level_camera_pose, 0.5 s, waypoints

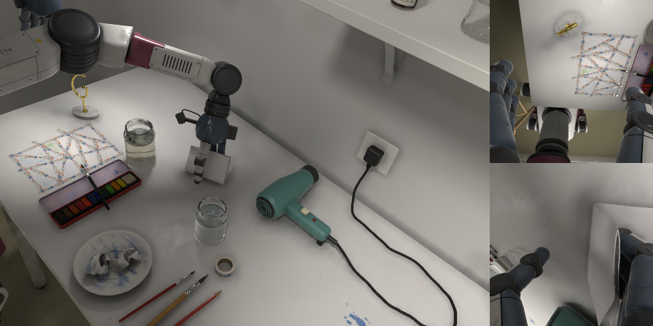R -14 707 703, -13 89 -44, 24 46 85, 53, tips 0 -35 145, 23 36 146, 0 35 146, -23 33 147. L -389 505 875, 0 100 0, 72 0 -70, 126, tips 0 76 145, 23 -74 147, 0 -74 147, -23 -74 147. Camera 1481, 9 68 73, 99 -13 0
R497677426487589456524546585053t500500500i500500500m500500500r500500500 L403626469500600500572500430126t500500500i500500500m500500500r500500500

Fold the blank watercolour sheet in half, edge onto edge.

R497677426491595470525532591054t500499500i500499500r500501500 L403627469500600500572500430126
